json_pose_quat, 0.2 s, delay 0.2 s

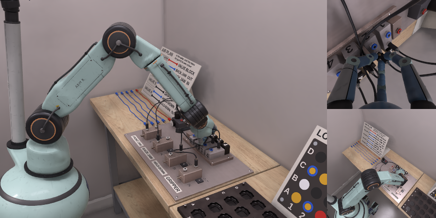R 537 -184 75, 60 35 -72, 66 30 69, 13, tips 0 -18 147, 14 7 149, -8 5 146. Camera -279 -1015 755, 53 73 -44, 81 -59 -2
{"arm": {"position": [0.537, -0.184, 0.075], "rotation": [0.174, 0.489, 0.787, 0.332], "gripper": 0.013, "thumb": [0.000, -0.018, 0.147], "index": [0.014, 0.007, 0.149], "middle": [-0.008, 0.005, 0.146]}}

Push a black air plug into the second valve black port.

{"arm": {"position": [0.536, -0.184, 0.074], "rotation": [0.173, 0.490, 0.787, 0.332], "gripper": 0.025, "thumb": [0.000, -0.021, 0.147], "index": [0.018, 0.011, 0.146], "middle": [-0.020, 0.012, 0.147]}}
